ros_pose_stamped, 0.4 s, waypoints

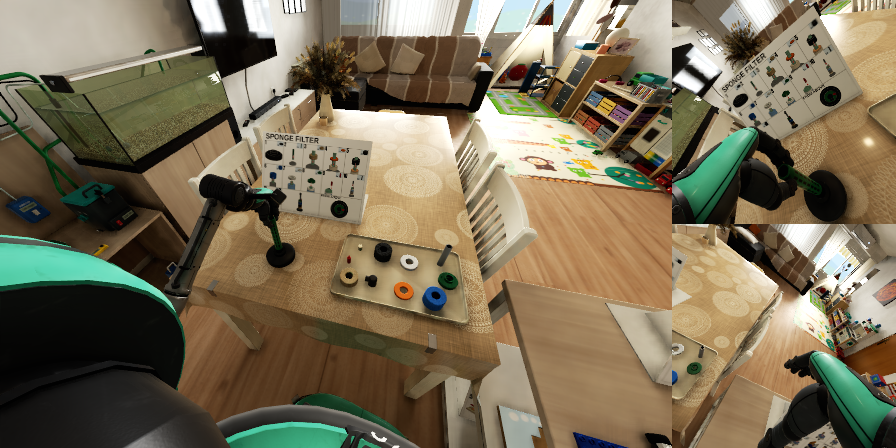R 444 -352 476, 0 0 -100, 100 0 0, 96, tips 15 -12 123, 21 106 124, 4 106 125, -13 107 122, -28 104 102. L 454 395 169, 6 1 -100, -96 -29 -6, 14, tips 15 -30 124, 24 -58 126, 7 -58 125, -10 -42 56, -22 -41 51. Base. Head 23 42. Camera 102 33 614, 64 29 -71, 39 -92 -2
right_pose: {position: {x: 0.4441, y: -0.3516, z: 0.4757}, orientation: {x: 0.707, y: 0.708, z: 0.000, w: 0.001}}
right_gripper: {position: 0.0960}
right_thumb: {thumb_x: 0.0149, thumb_y: -0.0120, thumb_z: 0.1231}
right_index: {index_x: 0.0211, index_y: 0.1056, index_z: 0.1242}
right_middle: {middle_x: 0.0040, middle_y: 0.1062, middle_z: 0.1253}
right_ring: {ring_x: -0.0125, ring_y: 0.1067, ring_z: 0.1216}
right_little: {little_x: -0.0282, little_y: 0.1044, little_z: 0.1022}
left_pose: {position: {x: 0.4542, y: 0.3948, z: 0.1686}, orientation: {x: -0.802, y: 0.597, z: -0.019, w: 0.021}}
left_gripper: {position: 0.0138}
left_thumb: {thumb_x: 0.0154, thumb_y: -0.0296, thumb_z: 0.1241}
left_index: {index_x: 0.0236, index_y: -0.0584, index_z: 0.1257}
left_middle: {middle_x: 0.0067, middle_y: -0.0583, middle_z: 0.1249}
left_ring: {ring_x: -0.0099, ring_y: -0.0419, ring_z: 0.0564}
left_little: {little_x: -0.0215, little_y: -0.0412, little_z: 0.0510}
base: {forward: 0.0000, left: 0.0000, turn_left: 0.000}
head: {pan: 0.401, tilt: 0.733}

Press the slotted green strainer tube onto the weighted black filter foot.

right_pose: {position: {x: 0.4449, y: -0.3527, z: 0.4764}, orientation: {x: 0.707, y: 0.707, z: 0.000, w: 0.000}}
left_pose: {position: {x: 0.4527, y: 0.3985, z: 0.1626}, orientation: {x: -0.802, y: 0.597, z: -0.018, w: 0.022}}
left_gripper: {position: 0.0002}
left_thumb: {thumb_x: 0.0164, thumb_y: -0.0435, thumb_z: 0.1201}
left_index: {index_x: 0.0222, index_y: -0.0510, index_z: 0.1232}
left_middle: {middle_x: 0.0063, middle_y: -0.0514, middle_z: 0.1217}
left_ring: {ring_x: -0.0104, ring_y: -0.0414, ring_z: 0.0569}
left_little: {little_x: -0.0209, little_y: -0.0404, little_z: 0.0517}
head: {pan: 0.400, tilt: 0.733}
